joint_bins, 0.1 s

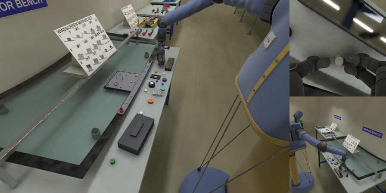R joints 91 78 -120 83 -60 3 -18, 599 -799 12, 0 1 -100, -40 92 0, 31, tips 0 -28 158, 15 26 160, -15 26 161. Torso joints 833. Base. Camera 444 540 701, 17 -76 -63, -98 -22 0

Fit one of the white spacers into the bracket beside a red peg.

127 127 128 127 129 128 128 51 128 128 128 128 128 128 128 128 128 128 128 128 128
